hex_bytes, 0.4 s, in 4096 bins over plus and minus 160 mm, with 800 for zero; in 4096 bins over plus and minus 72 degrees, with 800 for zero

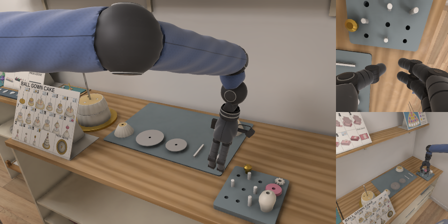R 113 659 810, -17 99 2, -44 -6 -90, 23, tips 0 -23 177, 15 22 178, -15 22 178. Base. Camera 788, -5 49 87, 100 10 0

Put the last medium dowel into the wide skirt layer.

C689A08847FE7F9837DA7800800800800800800800800800800800800
